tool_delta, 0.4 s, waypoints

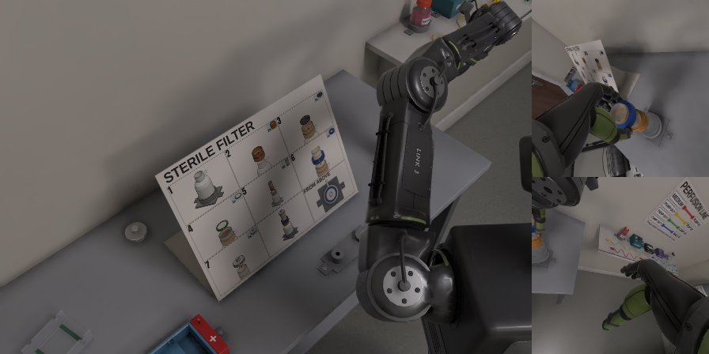R 625 680 879, -1 100 0, -29 0 96, 96, tips 15 -12 123, 21 106 124, 4 106 125, -13 107 122, -28 104 102. L 332 787 881, 0 100 0, 99 0 13, 53, tips 15 -16 124, 21 -84 125, 4 -84 126, -13 -78 121, -28 -79 110. Base. Camera 1792, 0 76 65, 100 0 0

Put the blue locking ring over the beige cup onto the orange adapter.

R500500500500500500500 L500500534500500500485t501481496i500512499m500506499r500500500l500499500
